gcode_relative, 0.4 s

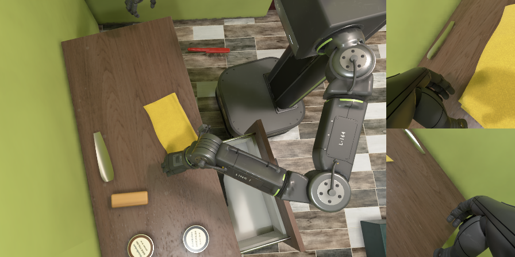R 520 -201 932, 0 0 -100, 95 30 0, 45, tips 13 10 104, 18 68 105, 3 68 105, -10 69 102, -23 70 92. L 541 303 844, -6 13 -99, -98 19 9, 42, tips 13 -12 104, 18 -67 105, 3 -67 105, -10 -67 102, -24 -69 92. Camera 528 391 1719, -7 -21 -98, -96 27 1

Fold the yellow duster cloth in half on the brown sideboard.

T1 G91 G1 X0.0 Y0.0 Z0.0 A0.0 B0.0 C0.0 S45.3
T2 G91 G1 X-16.4 Y-3.4 Z21.4 A-5.5 B-2.7 C-12.6 S45.1
